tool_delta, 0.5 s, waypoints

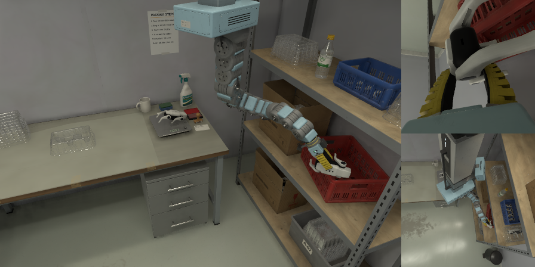R 624 860 1018, 65 71 -28, 40 0 92, 52. Base. Camera 1043, 0 56 83, 100 0 0

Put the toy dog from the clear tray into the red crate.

R462682582510501511490 B500500500
